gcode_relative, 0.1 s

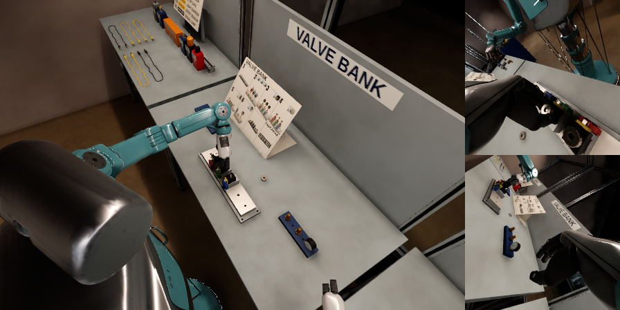R 481 -260 172, 50 18 -85, 45 78 44, 30, tips 15 24 125, 24 69 125, 6 69 125. L 459 333 107, 0 0 -100, 29 96 0, 18, tips 16 -29 124, 24 -62 125, 6 -62 126. Base. Camera 182 -229 977, 30 53 -79, 87 -49 0

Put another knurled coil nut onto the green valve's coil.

T1 G91 G1 X0.0 Y0.0 Z0.0 A0.0 B0.0 C0.0 S30.0
T2 G91 G1 X0.0 Y-0.3 Z0.3 A-0.2 B-0.1 C5.4 S19.0
T2 M100 (thumb) 0.6 1.7 0.0
T2 M100 (index) 0.1 -1.0 0.0
T2 M100 (middle) 0.0 -1.1 0.1
